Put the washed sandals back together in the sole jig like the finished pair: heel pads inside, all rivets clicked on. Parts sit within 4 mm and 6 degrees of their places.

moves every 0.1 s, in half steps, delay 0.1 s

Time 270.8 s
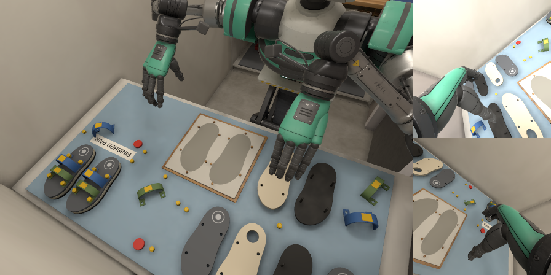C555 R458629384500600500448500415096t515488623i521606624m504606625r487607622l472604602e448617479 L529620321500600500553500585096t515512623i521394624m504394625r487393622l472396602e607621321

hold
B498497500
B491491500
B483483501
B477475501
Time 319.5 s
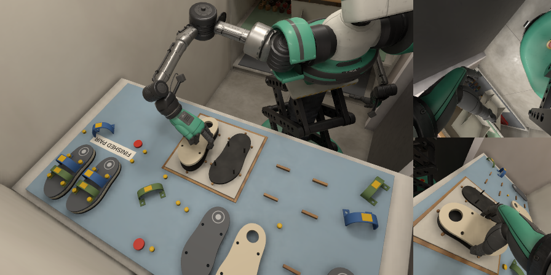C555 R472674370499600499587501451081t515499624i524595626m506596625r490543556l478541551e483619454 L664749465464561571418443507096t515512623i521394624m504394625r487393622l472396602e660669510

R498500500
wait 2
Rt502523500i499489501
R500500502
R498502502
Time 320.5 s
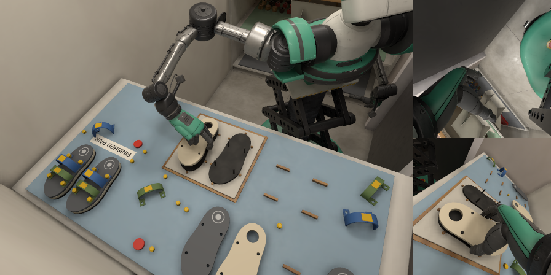C555 R472676370499600499587501451081t515500624i523595626m506596625r490543556l478541551e483620454 L664749465464561571418443507096t515512623i521394624m504394625r487393622l472396602e660669510

R498516498
R496516498
R496514500
R496512500
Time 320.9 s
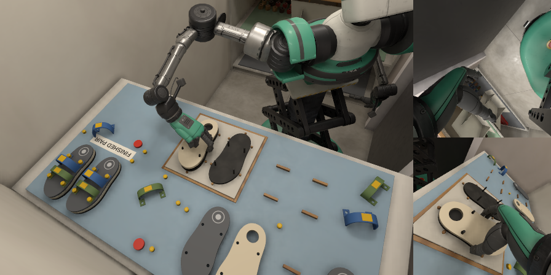C555 R471679370499600499587501451081t516500624i524595626m507596625r490543556l478541551e483620453 L664749465464561571418443507096t515512623i521394624m504394625r487393622l472396602e660669510

R496510500
hold
hold
hold
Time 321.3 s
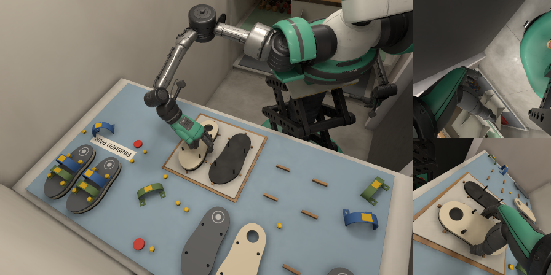C555 R471680370499600499587501451083t516499624i524596626m507598625r490543556l478541551e482621453 L664749465464561571418443507096t515512623i521394624m504394625r487393622l472396602e660669510

Rt501511501i499494501m500493500
Rt499500500i500500501m500499500
Rt500499500i500501500m500501500
Rt500498500i500501500m500501500
Rt500498500i500501500m500501500
Rt500497500i500502500m500502500
R500500500t500494500i500505500m499505501r500498504l501498502
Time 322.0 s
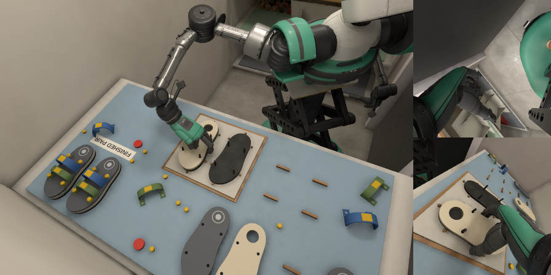C555 R471680370499600500587501451088t515496624i524599626m507600625r490543556l478541551e482621453 L664749465464561571418443507096t515512623i521394624m504394625r487393622l472396602e660669510

Rl500498505
Ri500501500m499502500r500498507l500499504
Rm500498499r500500504l500500506
Rr500500504l501500504
